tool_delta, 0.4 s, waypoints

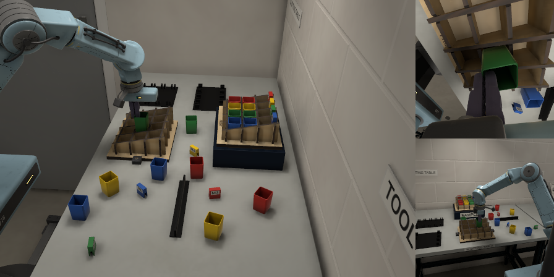R -222 615 1069, 3 100 0, 100 -3 -6, 2. Base. Camera 731, 1 55 83, 100 -2 0

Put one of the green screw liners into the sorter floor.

R500499530500500500498 B500500500
